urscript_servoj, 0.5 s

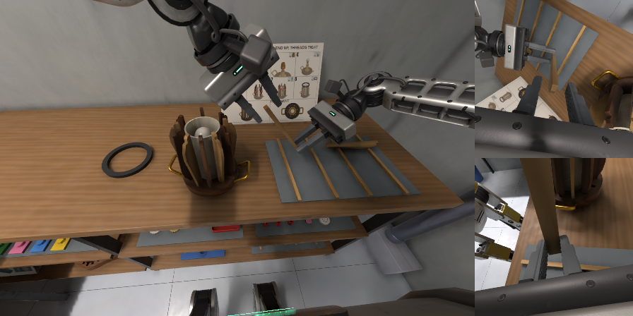R joints 93 63 -104 92 -36 71 90, 421 -200 128, -19 76 -62, 97 24 0, 20. L joints 129 20 -111 106 -54 38 88, 395 -87 262, 14 -59 -79, -19 77 -61, 36. Torso joints 418. Base. Head -5 48. Camera 119 -7 429, 67 -6 -74, -9 -100 0
servoj([1.6189, 1.0947, -1.8136, 1.6039, -0.6224, 1.2439, 1.5698]) # right
rq_move(209) # right
servoj([2.2541, 0.3428, -1.9422, 1.8504, -0.9387, 0.6671, 1.5288]) # left
rq_move(171) # left
set_torso([0.418])
set_base([0.000, 0.000, 0.0000])
set_head([-0.0885, 0.8360])

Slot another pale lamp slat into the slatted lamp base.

servoj([1.6186, 1.0949, -1.8133, 1.6037, -0.6216, 1.2441, 1.5692]) # right
rq_move(255) # right
servoj([2.2497, 0.3339, -1.9485, 1.8493, -0.9456, 0.6551, 1.5339]) # left
rq_move(255) # left
